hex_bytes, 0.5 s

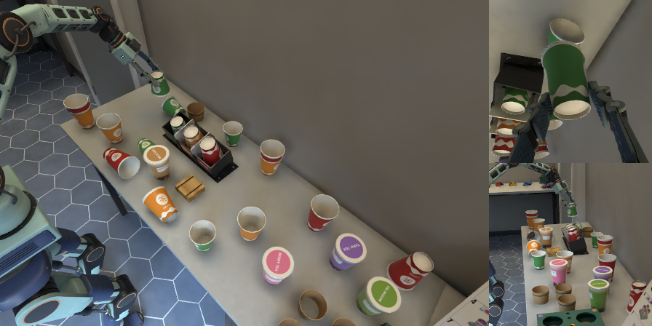R -320 701 1008, 59 81 4, 11 -13 99, 54. Base. Camera 915, 5 78 63, 100 -6 0

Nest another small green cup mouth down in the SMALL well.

5CD51C7E9A0C7AAC069CC800800800
